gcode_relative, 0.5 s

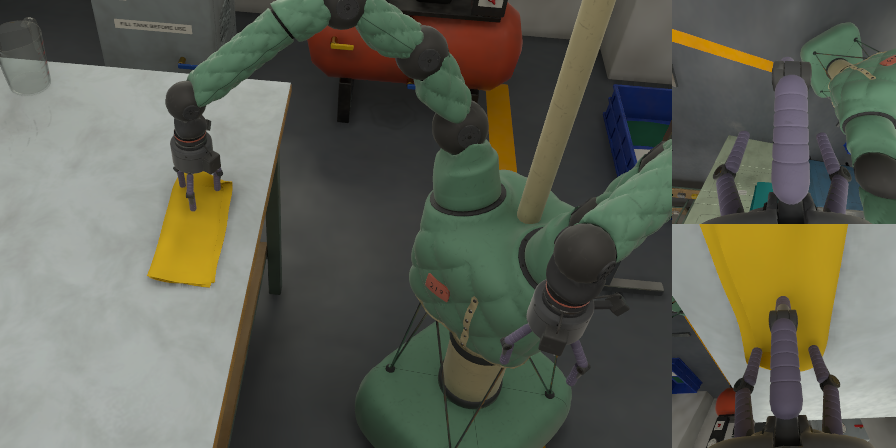R 501 -476 865, 0 0 -100, 96 -27 0, 74. L 369 301 1046, 0 0 -100, 0 -100 0, 102. Camera 1048 569 2027, -46 -50 -73, -77 64 4

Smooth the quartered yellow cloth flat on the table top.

T1 G91 G1 X-18.9 Y-17.9 Z-6.3
T2 G91 G1 X0.1 Y-0.1 Z0.0
